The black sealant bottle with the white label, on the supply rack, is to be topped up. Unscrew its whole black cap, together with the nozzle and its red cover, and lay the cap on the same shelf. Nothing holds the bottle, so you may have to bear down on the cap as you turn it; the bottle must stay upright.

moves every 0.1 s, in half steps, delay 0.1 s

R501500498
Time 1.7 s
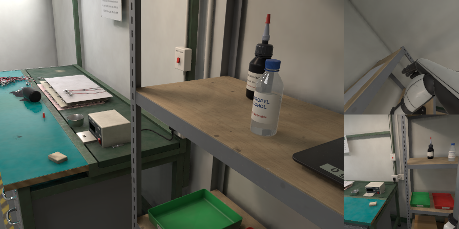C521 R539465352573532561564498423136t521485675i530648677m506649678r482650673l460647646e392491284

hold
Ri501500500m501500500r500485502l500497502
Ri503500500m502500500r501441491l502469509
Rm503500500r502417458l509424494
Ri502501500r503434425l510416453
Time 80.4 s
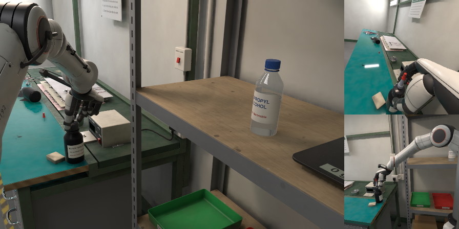C521 R411612524464593512518494598057t521527677i534606678m508606677r486557594l470555584e435514388

hold
hold
hold
R498498499t500504500i500496499m501496500
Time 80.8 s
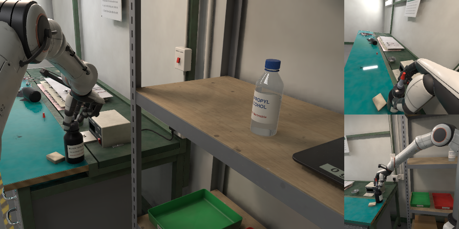C521 R411612524464592513519494598057t521527677i534606678m508606677r486557594l470555584e435514387

R497498500t500506499i499496499m500498500r500500499
R497498500t500501500i500497500r499500500
Rt500502500i500499500m500499500
Rt500509499i500496500m500495499r500501497l501501497
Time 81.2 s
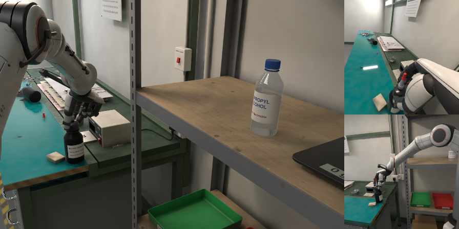C521 R411612524464592513519494598051t521531676i534602678m509604677r485557594l470556584e435514388

Rt500503500i500497500m500496500r501500500l501500500
Rt500505501i500493501m500492501r500500501
Rt500507501i500490500m500490501
Rt500502500i500499500m500500499
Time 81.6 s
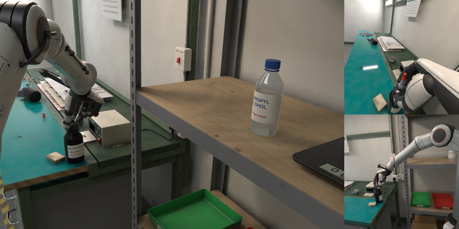C521 R411611524464592513519494598038t522537677i534595679m509596679r486557594l470556584e435514388

Rt501512496i499498498m500497497r500500497l500500497
Rt502522493i498493497m500492496r500500496
Ri498491497r500500496l501501496
R501508496t501517496i499490498m500489497r500500496l501501496
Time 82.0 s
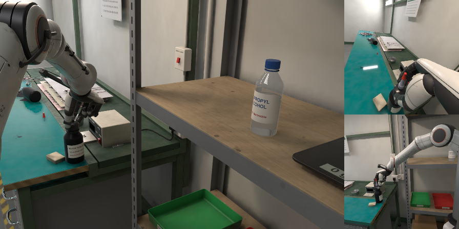C521 R411612524464592513519494598035t522540676i533596677m509598677r486557590l470556581e435514388

R501520493t501519495i499489498m500488497r500500496
R500528490t501522494i499488497m499487496r500501496l500501497
R499536489t501524493i498488497r500501496l500501497
R498536490t501524493r500501496l500501497
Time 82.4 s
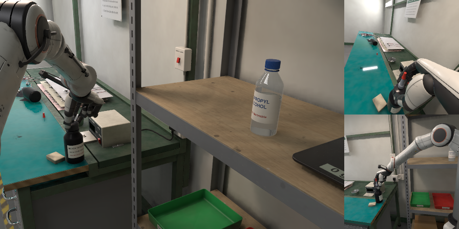C521 R411612524463592515519492598035t523540676i534595678m509597677r486558584l470558576e435514388

R499536492r500501496l500501497
Rl500501497
Rr500502498l500501498
R498536490496498499500
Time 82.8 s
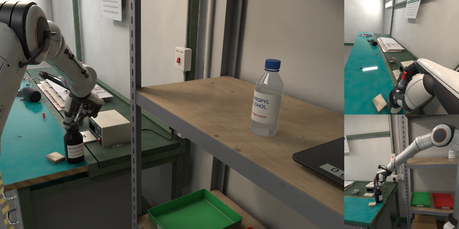C521 R411612524463592515519492598035t524540676i534595678m508597677r486559581l469559573e435514388

R498538490495492493500m500488497r499502498
R498540490493484486500
R498540490494476482500
R498540490495472481500
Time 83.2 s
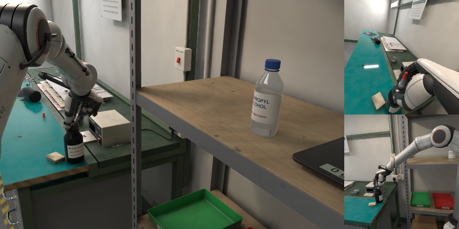C521 R411613524470595511508491599034t527540676i534596678m509596677r486561579l469559572e435516389

R496538492495470481500
R496538492495468481500
R496538492497466482500
R496538492498466483500
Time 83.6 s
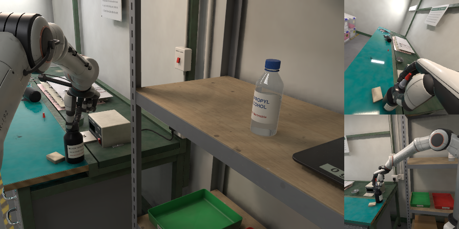C521 R411613524483598505480492598034t528541675i534597678m509596677r486561579l469559572e435520391

R496540492501466486500
R498540490502464488500
R498540490502464488500
R499540492500464490500
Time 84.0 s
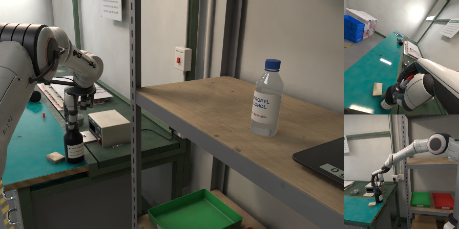C521 R411613524490599505455491589034t527542675i534597678m508597678r486561579l469559572e436525394

R499540492501464493500
R499540492502464494500
R499540492502464494500
R501540493502464494500
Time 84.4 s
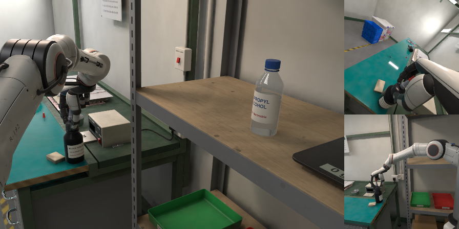C521 R411613524493600506435491576034t526542675i534597678m508598678r486561579l469559572e439533397

R499540492504464493500
R499542492508466491500
R499542492509466489500
R499540492510468490500
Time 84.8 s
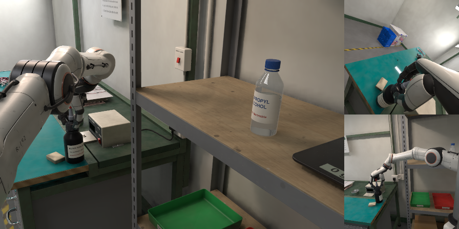C521 R411613524497599511418491556034t525542675i534596678m508598678r486561579l469559572e440543400

R499542492509472492500
R499542492508476494500
R501540493505486497500
hold
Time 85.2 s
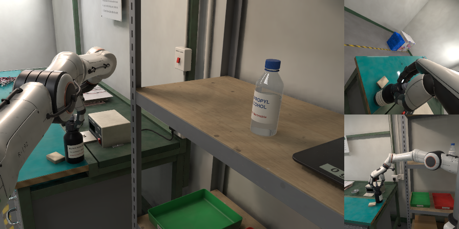C521 R411613524499598518409491541034t523542675i534596677m508598678r486561579l469559572e440545400

R499540494498498499500
hold
R501538496
R501530496497502500500
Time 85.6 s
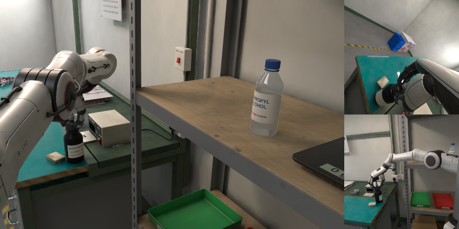C521 R411613524499598518409491541034t522542675i534596677m508599678r486561579l469559572e440545400

R500520497494504501500
R498510499494506501500
R497502497497506500500t501517496i498491498m500489496
R497502497t501506499i499497500m500496499
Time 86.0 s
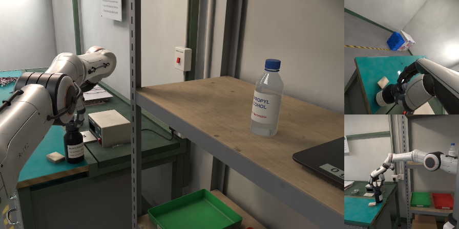C521 R411612524499599515411492545035t521541675i534595677m509598678r486561579l469559572e440546400

Rt501500500i500501500m500501500
Rt501500500i500502500m500502500
Rt501499500i500503500m500502500
Ri500503500m500502500
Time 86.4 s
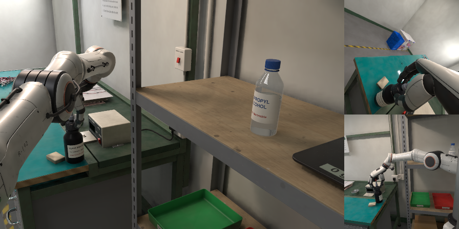C521 R410613524499599515411492545039t522539676i534597678m508601679r486561579l469559572e439546400

Rt500494500i500506500m500505500r500499502l500499502
Rt500489500i500507500m500506499r501496504
Rt500488500m500504499r500498508l501497507
Rt500494501r500499506l501499504
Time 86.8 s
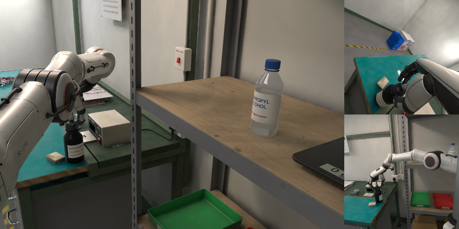C521 R410613524499599515411492545058t522527676i534605678m509607678r486558586l469557577e439546400

R503498497499502502500r500500504l502497505
R503496497493514505500i500501500r500500503l501498504
R504496498490526510500r500500503
R503494500488532511500r500500503l500500502
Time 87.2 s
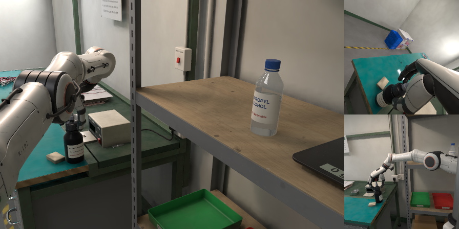C521 R410613524497599510417492555059t522526677i534606678m509607678r486557590l470554582e440544400

R503494500490534510500r500500503l501500502
R501496498492534509500r500500503l501501502
R503496497496534507500l500501502
R503496497498536506500
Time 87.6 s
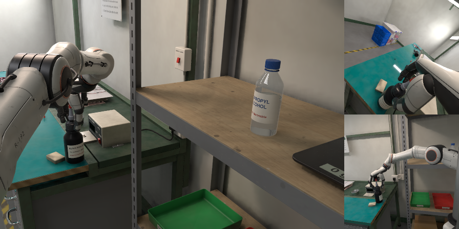C521 R410613524492600505435491575059t522526677i534606678m509607678r486557594l470555584e439534397

R503494497496536505500
R503496497497536503500
R503496497499536504500
R501496496496534507500
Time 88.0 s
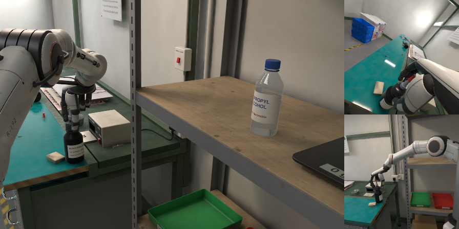C521 R410612524488599505458491591059t522526677i534606678m509607678r486557594l470555585e436524393

R503496497497534510500
R504498498497534510500
R505496497495532512500
R504498495496532515500
